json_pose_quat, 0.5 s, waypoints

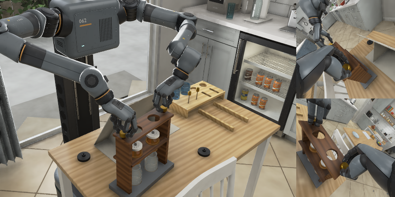R 588 -197 307, -1 0 -100, 85 53 -1, 22, tips 17 26 123, 25 64 124, 6 64 125, -13 42 57. L 554 26 305, 0 0 -100, 11 99 0, 21, tips 17 -26 124, 25 -63 124, 6 -64 124, -14 -43 56. Base. Camera 1259 -703 937, -64 58 -51, 66 75 3
{"right": {"position": [0.588, -0.197, 0.307], "rotation": [0.004, -0.485, -0.875, 0.002], "gripper": 0.022, "thumb": [0.017, 0.026, 0.123], "index": [0.025, 0.064, 0.124], "middle": [0.006, 0.064, 0.125], "ring": [-0.013, 0.042, 0.057]}, "left": {"position": [0.554, 0.026, 0.305], "rotation": [0.000, 0.054, 0.999, -0.001], "gripper": 0.021, "thumb": [0.017, -0.026, 0.124], "index": [0.025, -0.063, 0.124], "middle": [0.006, -0.064, 0.124], "ring": [-0.014, -0.043, 0.056]}, "base": [0.000, 0.000, 0.000]}

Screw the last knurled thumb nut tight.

{"right": {"position": [0.591, -0.198, 0.307], "rotation": [0.002, -0.686, -0.727, 0.001], "gripper": 0.007, "thumb": [0.018, 0.041, 0.120], "index": [0.024, 0.057, 0.122], "middle": [0.006, 0.056, 0.122]}, "left": {"gripper": 0.006, "thumb": [0.019, -0.052, 0.116], "index": [0.025, -0.051, 0.120], "middle": [0.006, -0.050, 0.118], "ring": [-0.013, -0.043, 0.056]}}
